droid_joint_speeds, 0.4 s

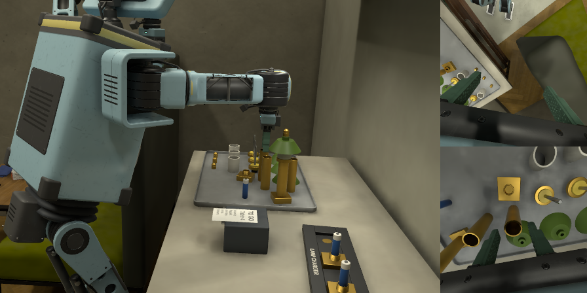R joints 107 24 -97 74 -89 82 -88, 574 -147 952, 0 0 -100, 67 74 0, 49. L joints 3 139 37 119 138 -79 47, 353 249 1213, 0 0 -100, 0 100 0, 110. Torso joints 471. Base. Camera -516 -1195 1382, 62 73 -28, 77 -63 4

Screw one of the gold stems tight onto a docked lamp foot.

[-0.03, -0.01, -0.01, -0.02, -0.02, -0.03, -0.01, 0.52, 0.00, 0.00, 0.00, 0.00, 0.00, 0.00, 0.00, 0.00, -0.001, 0.000, 0.000, 0.000]
